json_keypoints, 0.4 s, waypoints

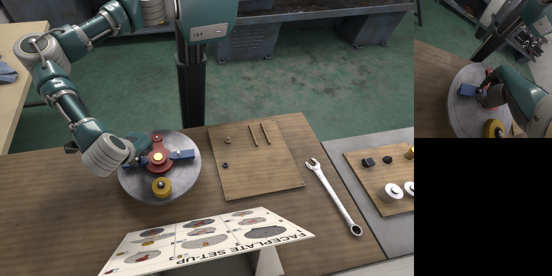R 431 -310 109, 0 2 -100, -89 45 0, 8, tips 15 30 125, 15 62 126, 6 44 74, -10 40 66, -21 39 60. Base. Camera 840 -230 734, -55 19 -82, 30 95 2
{"arm": {"points": [430.8, -312.0, 228.8, 443.8, -316.3, 108.7, 418.5, -303.7, 108.9], "thumb": [15.0, 29.6, 124.9], "index": [15.3, 62.3, 126.1], "middle": [6.3, 43.5, 73.9], "ring": [-10.2, 40.2, 65.9], "little": [-21.3, 38.9, 59.6]}, "base": [0.0, 0.0, 0.000]}

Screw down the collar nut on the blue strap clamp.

{"arm": {"points": [430.9, -311.8, 227.7, 440.2, -315.5, 107.7, 421.6, -308.2, 107.8], "thumb": [15.2, 37.2, 123.1], "index": [16.8, 52.5, 123.6], "middle": [6.2, 43.7, 73.1], "ring": [-10.2, 40.2, 64.8], "little": [-21.1, 39.3, 58.7]}, "base": [0.1, 0.0, 0.000]}
